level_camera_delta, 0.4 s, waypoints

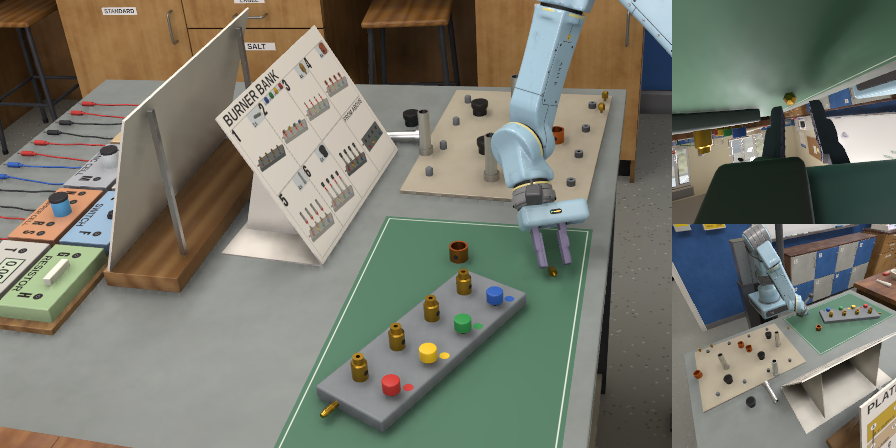R 239 834 1207, 6 71 -71, 100 0 9, 26. Base. Camera 860, -6 52 85, 99 11 0

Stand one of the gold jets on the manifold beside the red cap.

R500514501500500500500 B500500500
